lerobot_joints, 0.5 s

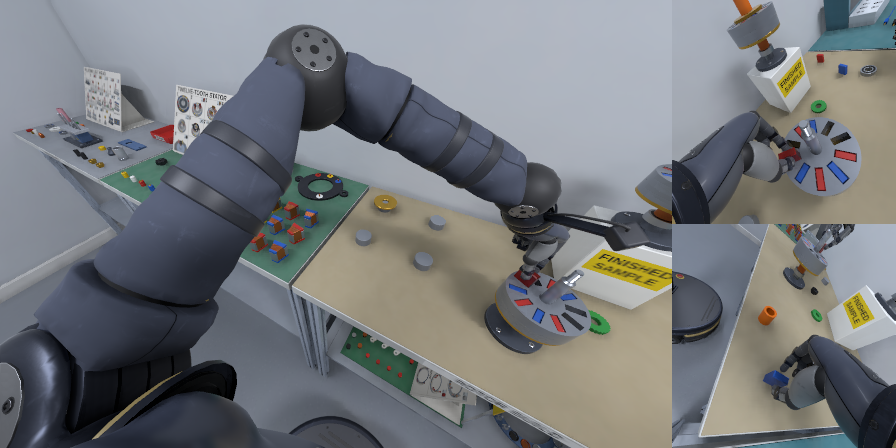R joints 100 80 -121 49 142 -85 -108, 410 -629 40, 0 0 -100, 37 93 0, 12, tips 15 28 125, 15 66 125, 6 43 74, -10 41 66, -22 39 60. L joints 120 -2 -121 86 100 -30 59, 526 -173 155, -11 -18 -98, -83 56 -1, 1, tips 15 -34 124, 16 -56 126, 7 -45 63, -10 -43 56, -22 -42 51. Torso joints 705. Base. Camera 123 38 521, 64 34 -69, 47 -88 0
{"right_j1.pos": 99.8, "right_j2.pos": 80.1, "right_j3.pos": -120.8, "right_j4.pos": 48.6, "right_j5.pos": 142.0, "right_j6.pos": -85.4, "right_j7.pos": -108.4, "right_grip.pos": 12, "right_thumb_x.pos": 14.9, "right_thumb_y.pos": 28.0, "right_thumb_z.pos": 124.7, "right_index_x.pos": 14.8, "right_index_y.pos": 66.2, "right_index_z.pos": 125.3, "right_middle_x.pos": 6.1, "right_middle_y.pos": 43.1, "right_middle_z.pos": 73.5, "right_ring_x.pos": -9.9, "right_ring_y.pos": 40.6, "right_ring_z.pos": 65.8, "right_little_x.pos": -21.7, "right_little_y.pos": 39.0, "right_little_z.pos": 60.0, "left_j1.pos": 120.4, "left_j2.pos": -1.9, "left_j3.pos": -121.4, "left_j4.pos": 85.8, "left_j5.pos": 100.1, "left_j6.pos": -30.4, "left_j7.pos": 59.3, "left_grip.pos": 1, "left_thumb_x.pos": 14.7, "left_thumb_y.pos": -34.5, "left_thumb_z.pos": 124.3, "left_index_x.pos": 16.0, "left_index_y.pos": -56.1, "left_index_z.pos": 125.6, "left_middle_x.pos": 6.5, "left_middle_y.pos": -44.6, "left_middle_z.pos": 63.0, "left_ring_x.pos": -10.4, "left_ring_y.pos": -42.9, "left_ring_z.pos": 55.7, "left_little_x.pos": -21.9, "left_little_y.pos": -41.6, "left_little_z.pos": 51.1, "t1.pos": 704.7, "forward.pos": 0.0, "left.pos": 0.0, "turn_left.pos": 0.0}

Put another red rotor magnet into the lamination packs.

{"right_j1.pos": 99.6, "right_j2.pos": 80.0, "right_j3.pos": -120.9, "right_j4.pos": 48.4, "right_j5.pos": 142.2, "right_j6.pos": -85.3, "right_j7.pos": -108.7, "right_grip.pos": 12, "right_thumb_x.pos": 15.0, "right_thumb_y.pos": 27.8, "right_thumb_z.pos": 124.7, "right_index_x.pos": 14.6, "right_index_y.pos": 65.7, "right_index_z.pos": 125.2, "right_middle_x.pos": 6.1, "right_middle_y.pos": 43.3, "right_middle_z.pos": 73.1, "right_ring_x.pos": -9.9, "right_ring_y.pos": 40.6, "right_ring_z.pos": 65.6, "right_little_x.pos": -21.5, "right_little_y.pos": 39.0, "right_little_z.pos": 59.5, "left_j1.pos": 117.1, "left_j2.pos": -1.3, "left_j3.pos": -119.8, "left_j4.pos": 85.8, "left_j5.pos": 94.6, "left_j6.pos": -31.6, "left_j7.pos": 61.9, "left_grip.pos": 0, "left_thumb_x.pos": 17.2, "left_thumb_y.pos": -48.4, "left_thumb_z.pos": 119.7, "left_index_x.pos": 18.4, "left_index_y.pos": -42.8, "left_index_z.pos": 120.0, "left_middle_x.pos": 6.5, "left_middle_y.pos": -44.0, "left_middle_z.pos": 63.1, "left_ring_x.pos": -10.1, "left_ring_y.pos": -42.4, "left_ring_z.pos": 55.8, "left_little_x.pos": -21.3, "left_little_y.pos": -41.0, "left_little_z.pos": 51.2, "t1.pos": 704.7, "forward.pos": 0.0, "left.pos": 0.0, "turn_left.pos": 0.0}
